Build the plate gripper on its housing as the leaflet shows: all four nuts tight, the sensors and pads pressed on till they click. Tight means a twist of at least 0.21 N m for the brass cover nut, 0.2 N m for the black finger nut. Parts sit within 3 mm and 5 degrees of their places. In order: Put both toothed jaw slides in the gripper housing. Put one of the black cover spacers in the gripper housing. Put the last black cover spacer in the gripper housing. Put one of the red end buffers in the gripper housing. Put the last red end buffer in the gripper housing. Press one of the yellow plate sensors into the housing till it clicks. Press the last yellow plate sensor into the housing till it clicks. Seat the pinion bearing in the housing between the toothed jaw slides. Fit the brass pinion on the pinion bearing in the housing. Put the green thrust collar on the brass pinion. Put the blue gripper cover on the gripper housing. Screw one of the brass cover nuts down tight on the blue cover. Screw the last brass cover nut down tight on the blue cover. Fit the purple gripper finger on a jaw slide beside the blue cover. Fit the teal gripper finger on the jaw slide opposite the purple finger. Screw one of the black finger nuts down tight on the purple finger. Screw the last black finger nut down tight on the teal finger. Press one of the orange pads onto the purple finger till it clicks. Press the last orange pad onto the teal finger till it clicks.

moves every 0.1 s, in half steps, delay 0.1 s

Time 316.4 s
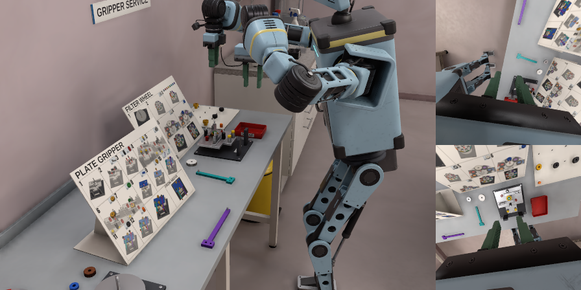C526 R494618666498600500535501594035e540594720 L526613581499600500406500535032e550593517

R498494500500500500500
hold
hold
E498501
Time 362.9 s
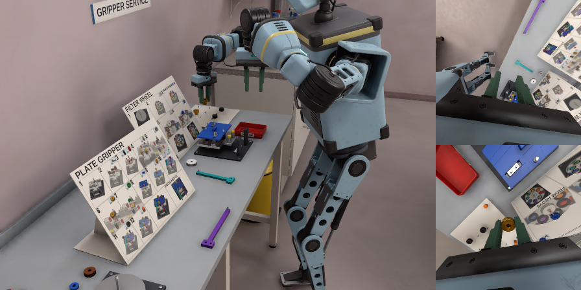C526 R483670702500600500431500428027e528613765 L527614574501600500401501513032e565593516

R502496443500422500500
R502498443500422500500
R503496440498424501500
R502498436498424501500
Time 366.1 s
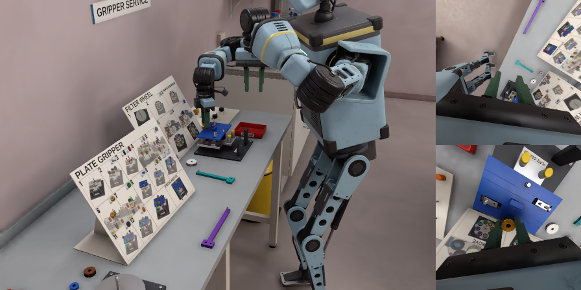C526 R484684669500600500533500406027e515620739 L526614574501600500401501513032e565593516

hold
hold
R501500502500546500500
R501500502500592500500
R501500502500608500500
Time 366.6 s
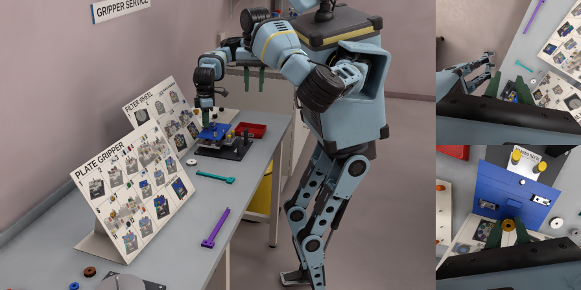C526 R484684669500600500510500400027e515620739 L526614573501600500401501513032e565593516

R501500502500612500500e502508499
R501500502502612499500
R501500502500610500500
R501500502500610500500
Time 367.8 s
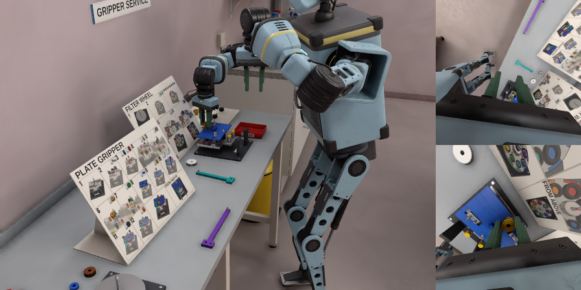C526 R484684669499600500435499576027e517629738 L527613574500600500401500513032e565593516

R499500503500610500500e504512500
R498500501500610500500
R498500501500610500500
R499500503500612500500
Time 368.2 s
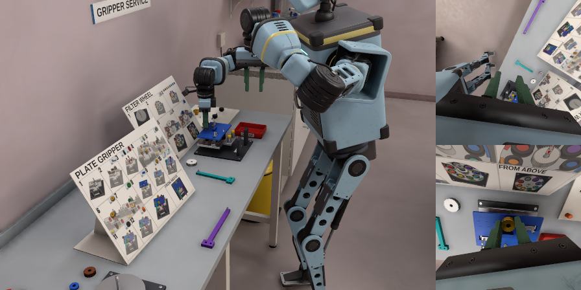C526 R484684669500600500513500599027e518632738 L527614573500600500401500513032e565593516

R499500503500612500500e504516498
R499500503500610500500
R499500503500610500500
R499500503500612500500
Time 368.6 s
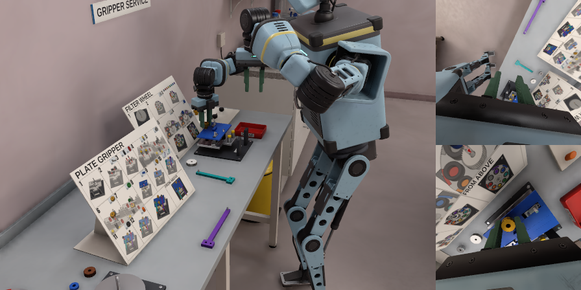C526 R484684669500600500583500556027e520636737 L527614573501600500401501513032e565593516

R499500503500604500510e507514496
R499500503500564500508
R500500500500514500500
R502502499500454500500
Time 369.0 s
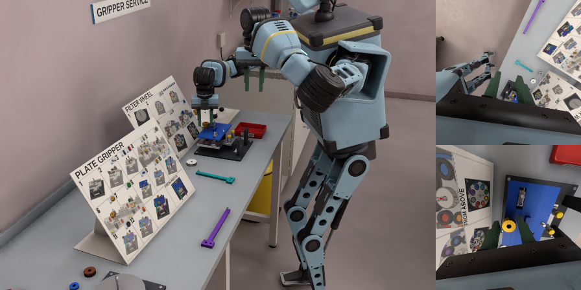C526 R484684669500600500600500500035e521640736 L527613574500600500401500513032e565593516

R500500500500408500500
R500500500500388500500
R500500500500386500500e492476506
R500500500500386500500
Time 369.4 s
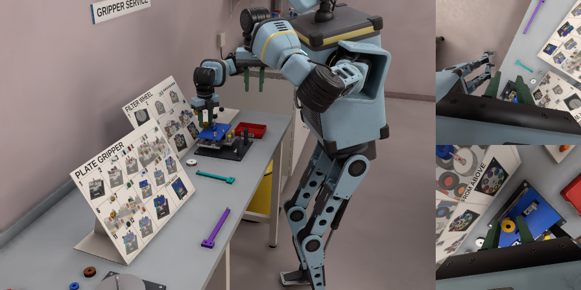C526 R484685669500600500578500563035e520637737 L527614574501600500401501513032e565593516

R500498500500386500500
R500500500500386500500
R500500500499384498500e493478504
R500500500500386500500
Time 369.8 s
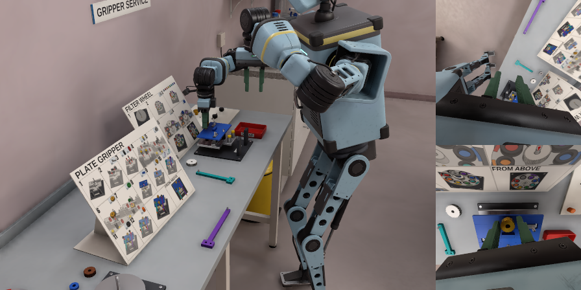C526 R484685669500600500502500600035e519633738 L527614574501600500401501513032e565593516

R500500500500386500500
R502500499500386500500
R500498500500386500500
R500500500500386500500e494480501
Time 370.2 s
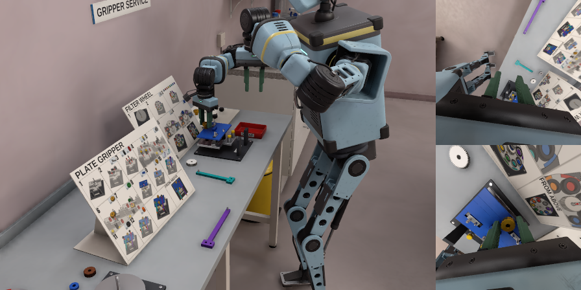C526 R484684669500600500425500566035e518629739 L527614574501600500401501513032e565593516

R499500498500386500500
R500500500500384500500
R500500500500384500500
R500500500500386500500
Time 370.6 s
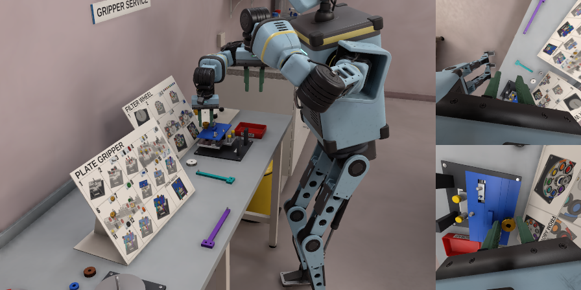C526 R484685669500600500401500484035e517626739 L527614574501600500401501513032e565593516

R500500500500386500500e494482501
R500500500500386500500
R500500500500386500500
R500498500500386500500
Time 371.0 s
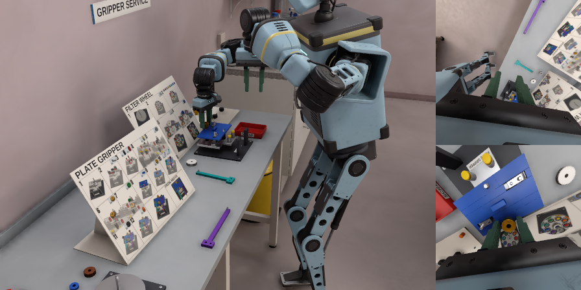C526 R484685669500600500449500414035e516623739 L527614573501600500401501513032e565593516

R500500500500386500500
R500500500500386500500e497484499
R500500500500384500500
R500500500500384500500
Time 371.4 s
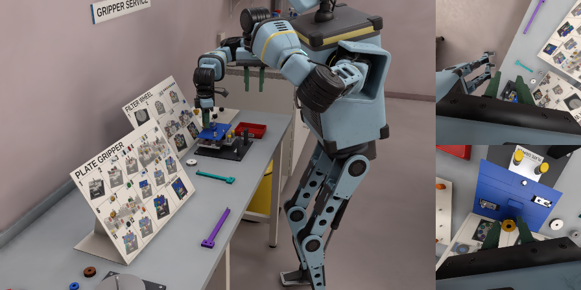C526 R484684669500600501533501405035e515620739 L527613574500600500401500513032e565593516

R502500499499394498500
R500498500500434500500
hold
hold
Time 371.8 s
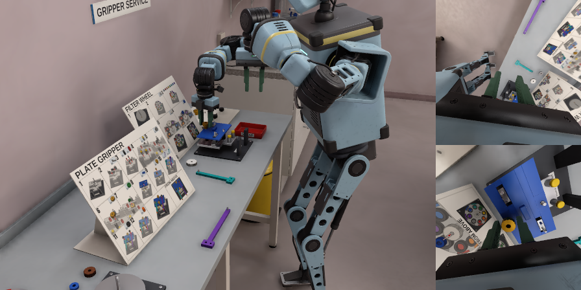C526 R484684669500600501582501443035e515619739 L527614574501600500401501513032e565593516

hold
R500500500499500498465
hold
hold
hold
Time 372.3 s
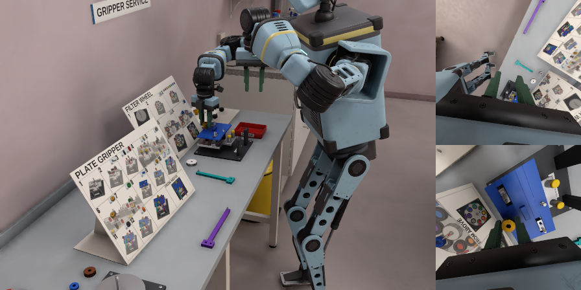C526 R484684669500600500582500443027e515619739 L527614574500600500401500513032e565593516

R500500500501526502500
R500500500501572502500e500502500
R500500500500604500500
R500500500500614500500
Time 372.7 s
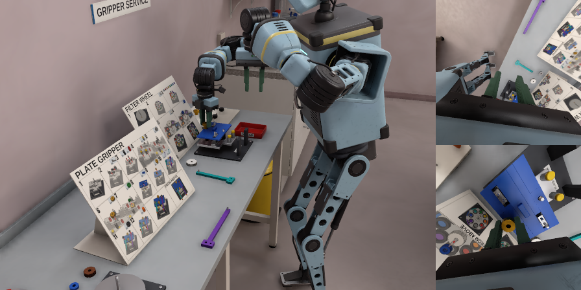C526 R484684669500600500565500424027e515619739 L527614574501600500401501513032e565593516

R498500501500616500500e503508501
R498500501500614500500
R498500501501614502500
R498500501500616500500
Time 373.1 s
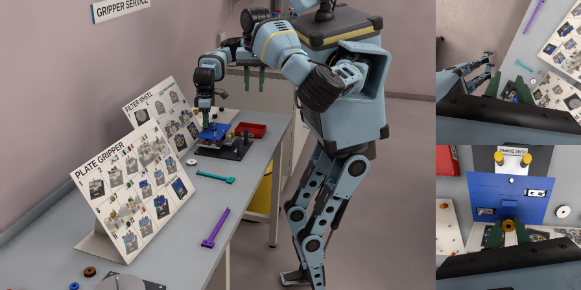C526 R484684669500600500484500401027e515621739 L527613573500600500401500513032e565593516

R498500501500616500500e502508499
R499500503502614499500
R499500503500614500500
R499500503502614499500
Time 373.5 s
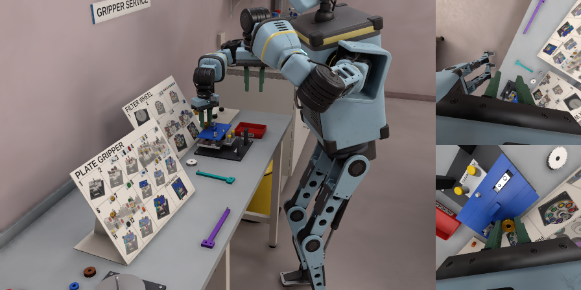C526 R484684669500600500414500449027e516624739 L527614573500600500401500513032e565593516

R499500503502616499500e502510499
R499500503502616499500
R500500504502614499500
R500500504500614500500
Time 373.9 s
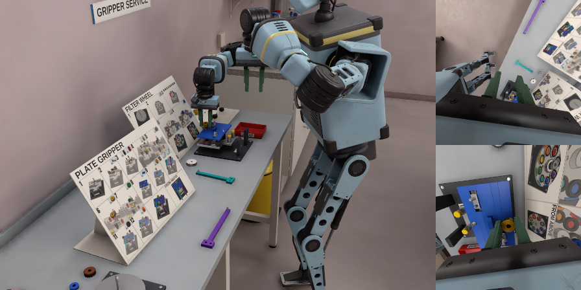C526 R484685669500600500406500534027e517627739 L527614573501600500401501513032e565593516

R502500504500616500500e504512498
R502500504502616499500
R501500502502614499500
R501500502500614500500
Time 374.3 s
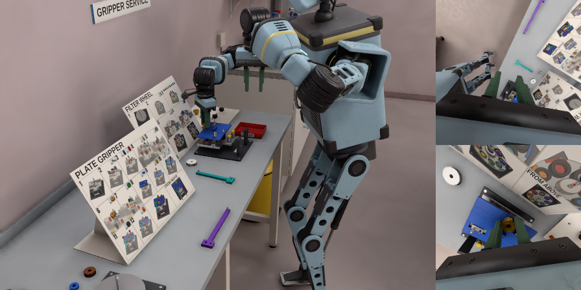C526 R484685669499600500466500594027e518630738 L526614573500600500401500513032e565593516

R501500502500614500500e504514500
R501500502500614500500
R501500502500614500500
R501500502500616500500
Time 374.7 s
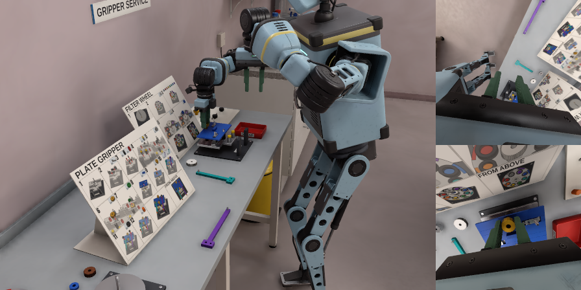C526 R484685669499600500550500587027e519634738 L526614573501600500401501513032e565593516

R501500502500616500500e506518495
R501500502500614500500
R500500500500588500510
R500500500500542500509
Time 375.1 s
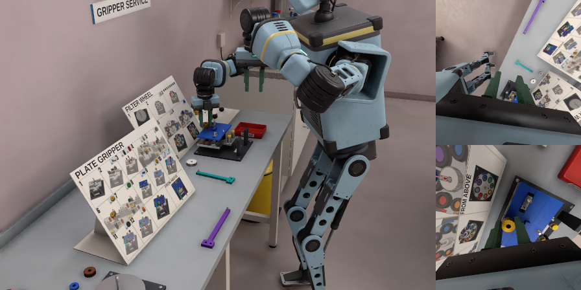C526 R484685669500600500598500518027e521639736 L527614573501600500401500513032e565593516

hold
hold
R500500500500474500500
R500500500500428500500e494482505
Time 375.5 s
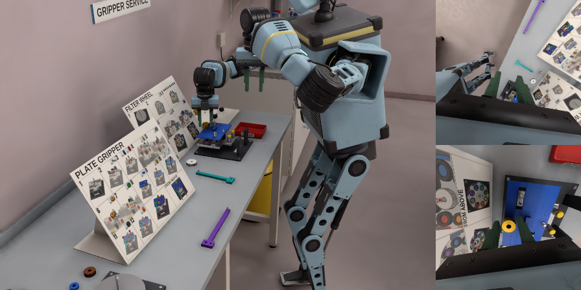C526 R484685669500600500600500499036e521640736 L527614574500600500401500513032e565593516

R500500500500396500500
R500500500500386500500
R500502500499384498500
R500498500499384498500e491476505
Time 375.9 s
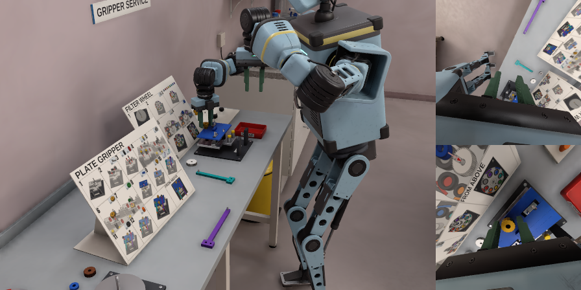C526 R484685669499600501578500562036e520637737 L527614574501600500401501513032e565593516

R500498500500386500500
R499500498500386500500
R500500500500386500500
R500500500500386500500e493478504
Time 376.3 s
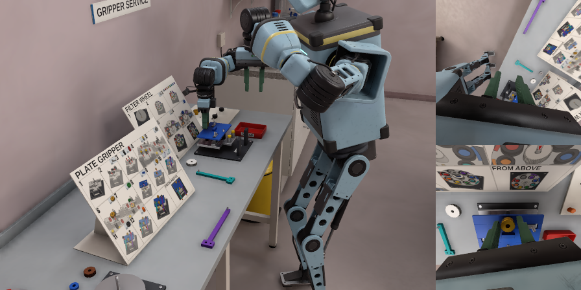C526 R484685669500600500502500600036e518632738 L527614574501600500401500513032e565593516

R500500500500386500500
R500500500500386500500
R500500500500386500500
R500498500500384500500
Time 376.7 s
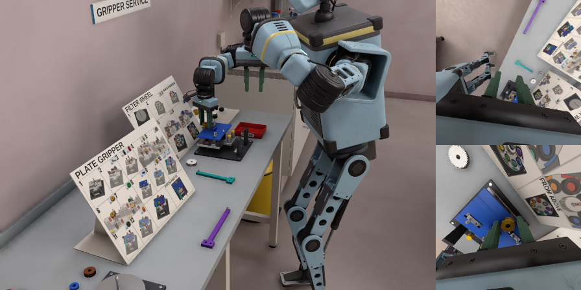C526 R484685669500600500425499566036e517628739 L527614574501600500401501513032e565593516

R500500500500384500500e494482501
R500500500500386500500
R500500500500386500500
R500498500500386500500
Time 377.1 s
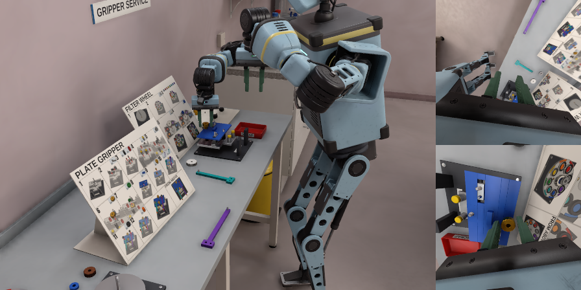C526 R484685669500600500401500484036e516625739 L527614574501600500401501513032e565593516

R500500500500386500500
R500500500500386500500e497482499
R500500500500386500500
R500498500500386500500
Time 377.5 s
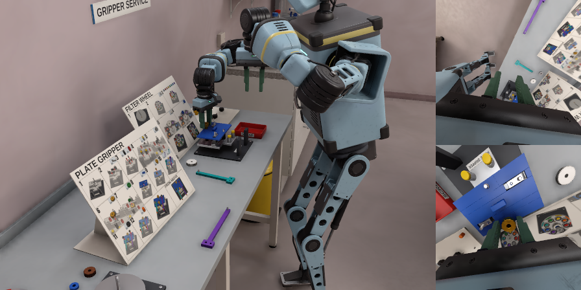C526 R484685669500600500448500414036e516622739 L527614574501600500401501513032e565593516

R502504499500384500500
R499500498500384500500
R500500500500386500500e495484498
R500498500500386500500
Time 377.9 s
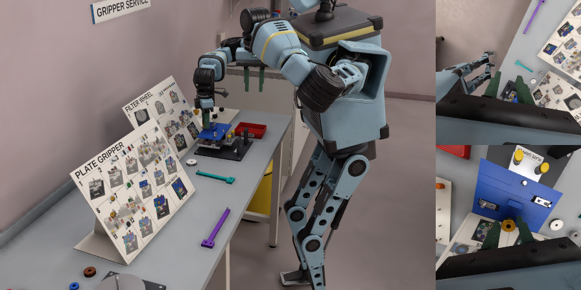C526 R484685669500600500533500406036e515620739 L527614574501600500401501513032e565593516

R500498500500412500500
R500500500500458500500
hold
hold
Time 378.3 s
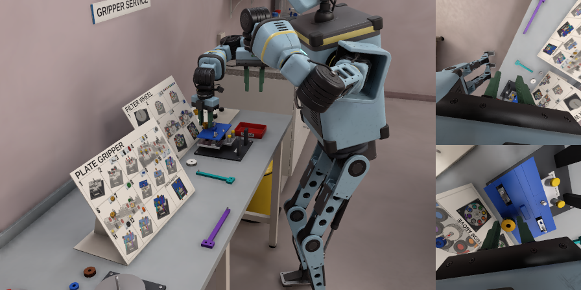C526 R484685669499600500582501442036e515618739 L527614574500600500401500513032e565593516

hold
R500500500500500500465
hold
hold
hold
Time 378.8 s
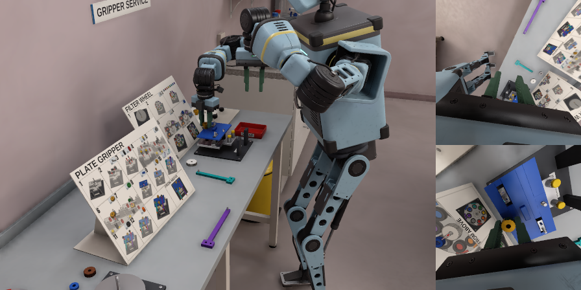C526 R484685669500600500582501443027e515618739 L527614574500600500401500513032e565593516

R500500500500526500500
R500500500500572500500
R500500500500604500500
R500500500500614500500e503506501
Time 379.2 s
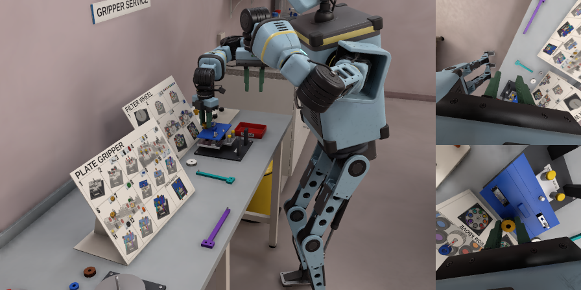C526 R484685669500600500565501424027e515619739 L527614574501600500401501513032e565593516

R500500500500614500500
R500500500500614500500
R500500500500616500500
R498500501500616500500e501506502
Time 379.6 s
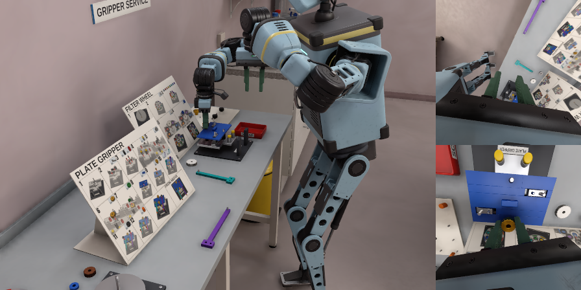C526 R484685669500600500484500401027e515622739 L527614574500600500401500513032e565593516

R499500503500614500500
R499500503500614500500
R499500503500616500500
R499500503500616500500
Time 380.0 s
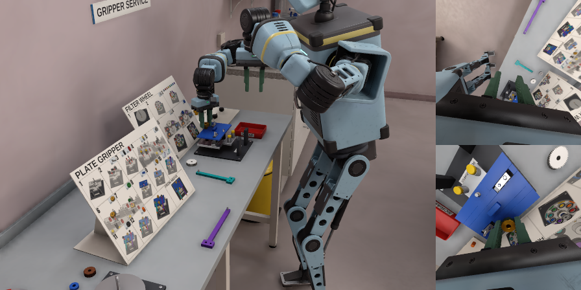C526 R484685669500600500414500449027e516624739 L527614573501600500401501513032e565593516

R499500503500614500500e502508499
R501500502500614500500
R501500502500614500500
R501500502502616499500
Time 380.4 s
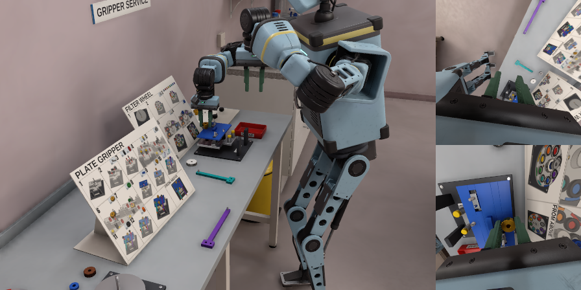C526 R484685669500600500406500533027e517627739 L527614573500600500401500513032e565593516

R501500502502616499500e504512498
R501500502500614500500
R501500502500614500500
R501500502500614500500
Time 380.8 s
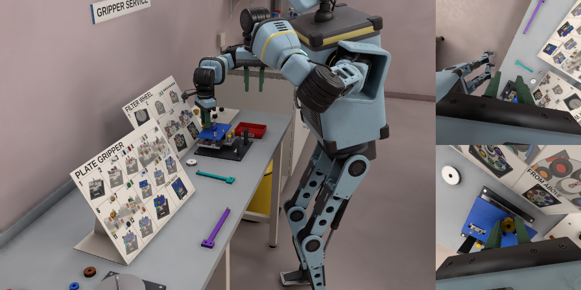C526 R484685669500600500465500594027e518630738 L527614573500600500401500513032e565593516

R501500502500614500500e505514497
R501500502500614500500
R501500502500616500500
R501498502500616500500
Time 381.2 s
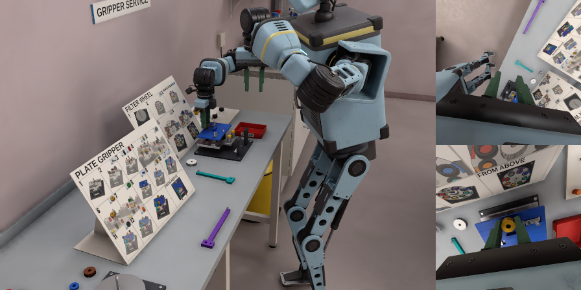C526 R484685669500600500549500587027e519634738 L527614573500600500401500513032e565593516

R501498502500614500500e504516495
R501498502500614500500
R501498502500588500510
R499498503500542500508
